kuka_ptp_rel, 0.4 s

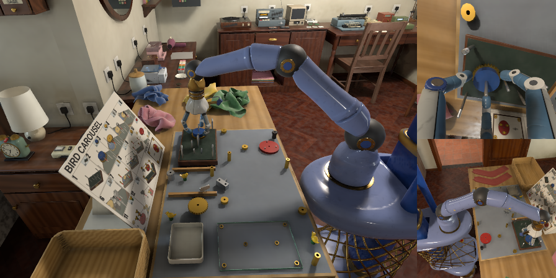R joints 22 45 -1 64 1 71 -95, 599 -225 69, 1 0 -100, 32 95 0, 58, tips 0 -37 147, 32 18 146, -32 18 146. Torso joints 455. Base. Camera 554 653 648, 0 -81 -58, -100 1 -3

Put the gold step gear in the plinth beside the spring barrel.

PTP_REL {A1 -5.78, A2 -5.96, A3 -0.28, A4 0.67, A5 -0.09, A6 5.37, A7 9.79}
GRIP(62.9)
SET_thumb({thumb_x 0.0, thumb_y -2.1, thumb_z 0.0})
SET_index({index_x 2.2, index_y 1.7, index_z 0.1})
SET_middle({middle_x -2.1, middle_y 2.2, middle_z 0.1})
